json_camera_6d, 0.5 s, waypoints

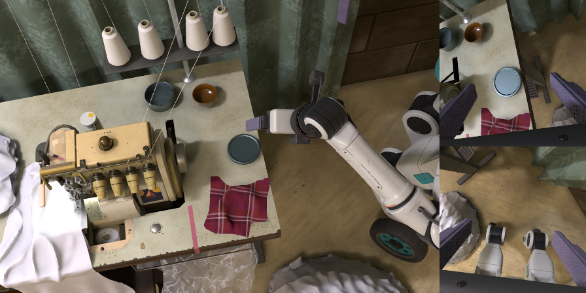R 335 -359 1222, 8 47 88, 58 -74 34, 128. L 130 -47 1155, -24 2 97, 97 1 24, 117. Camera 1174, -8 -47 -88
{"right": {"position": [0.335, -0.359, 1.222], "rotation": [-0.811, -0.480, 0.333, 0.578, -0.741, 0.340], "gripper": 0.128}, "left": {"position": [0.130, -0.047, 1.155], "rotation": [0.009, -1.000, 0.020, 0.971, 0.013, 0.238], "gripper": 0.117}}

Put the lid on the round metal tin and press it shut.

{"right": {"position": [0.335, -0.359, 1.222], "rotation": [-0.811, -0.480, 0.333, 0.578, -0.741, 0.340], "gripper": 0.128}, "left": {"position": [0.096, -0.036, 1.203], "rotation": [-0.390, -0.868, -0.308, 0.789, -0.487, 0.374], "gripper": 0.114}}
